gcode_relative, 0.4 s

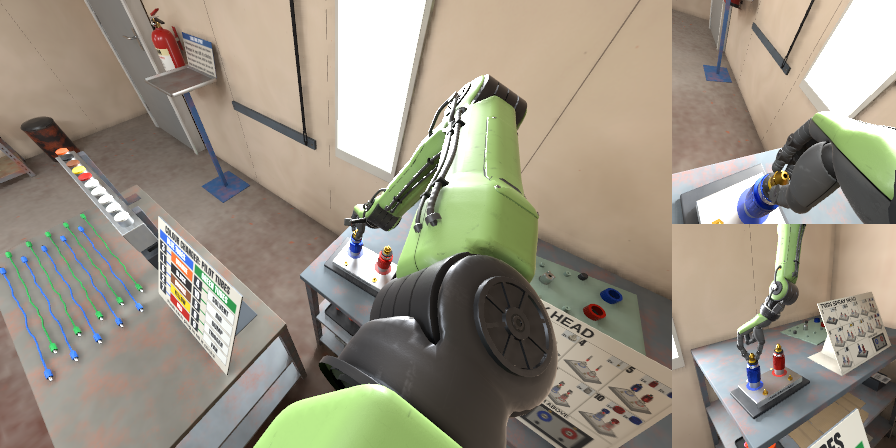R 363 -512 989, 8 9 -99, 67 -74 -1, 14, tips 15 30 124, 24 58 125, 6 59 125, -10 43 57. Base. Head -52 50. Camera 98 -62 1644, 39 -51 -77, -79 -61 0

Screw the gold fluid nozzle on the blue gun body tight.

G91 G1 X0.0 Y0.0 Z0.0 A0.0 B0.0 C0.0 S26.6
M100 (thumb) -0.8 -10.3 0.7
M100 (index) 0.5 10.9 0.7
M100 (middle) 0.0 12.3 1.2
M100 (ring) 0.0 -0.3 1.3
